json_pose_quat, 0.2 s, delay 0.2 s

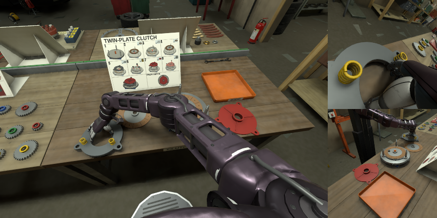R 470 178 866, -2 -6 -100, -26 96 -6, 78, tips 23 16 108, 20 107 93, 2 107 103, -13 99 99, -32 103 71. Base. Head -13 52. Camera 128 -16 1435, 60 -14 -79, -23 -97 0
{"arm": {"position": [0.470, 0.178, 0.866], "rotation": [0.016, 0.132, -0.991, 0.030], "gripper": 0.078, "thumb": [0.023, 0.016, 0.108], "index": [0.020, 0.107, 0.093], "middle": [0.002, 0.107, 0.103], "ring": [-0.013, 0.099, 0.099], "little": [-0.032, 0.103, 0.071]}, "base": [0.000, 0.000, 0.000], "head": [-0.231, 0.907]}

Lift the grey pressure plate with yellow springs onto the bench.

{"arm": {"position": [0.469, 0.178, 0.869], "rotation": [0.016, 0.131, -0.991, 0.023], "gripper": 0.081, "thumb": [0.036, -0.030, 0.091], "index": [0.025, 0.120, 0.082], "middle": [-0.001, 0.124, 0.090], "ring": [-0.025, 0.116, 0.086], "little": [-0.032, 0.104, 0.071]}}
